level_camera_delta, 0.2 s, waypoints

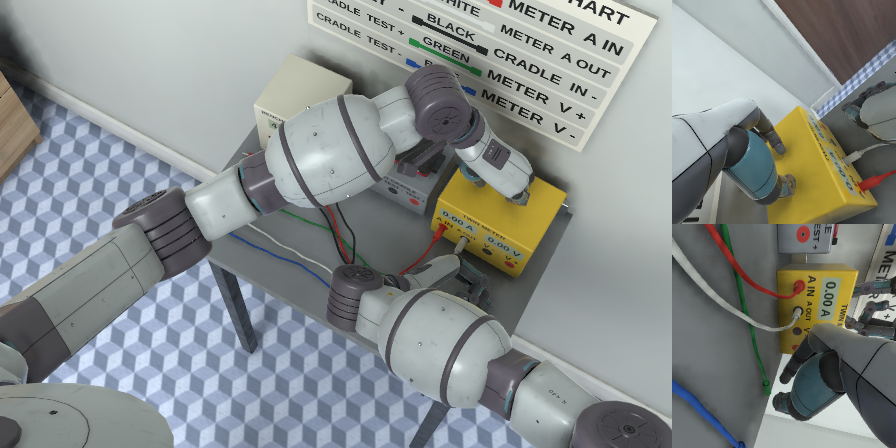R 245 1253 409, 75 53 -39, 49 -5 87, 6, tips 21 39 154, 24 77 155, 9 55 93. L 268 1145 588, 14 96 23, -87 1 49, 19, tips 21 -31 152, 22 -88 154, 9 -54 91. Base. Camera 1290, 0 91 42, 100 0 0

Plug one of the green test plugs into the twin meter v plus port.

R500505501499503500499t500500500i500500500m500500500 L499512502500500502505t501504501i500500501m500500500 B500500500
